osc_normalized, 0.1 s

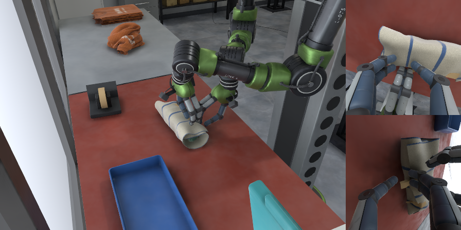R 384 41 44, 64 0 -76, 76 0 64, 23, tips 0 -21 145, 12 19 147, -12 20 147. L 439 51 80, -16 16 -97, 13 -97 -18, 30, tips 0 24 146, 12 -23 147, -12 -23 147. Base. Camera 752 764 635, -27 -77 -57, -93 36 -4

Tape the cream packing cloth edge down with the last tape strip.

[-0.051, -0.008, -0.015, 0.000, 0.000, 0.000, 0.26, 0.000, 0.008, 0.002, 0.000, 0.000, 0.000, 0.000, -0.009, 0.003, -0.003, 0.010, -0.001, 0.000, 0.000, 0.000, 0.51, 0.000, 0.000, 0.000, 0.000, 0.000, 0.000, 0.000, 0.000, 0.000, 0.000, 0.000, 0.000]
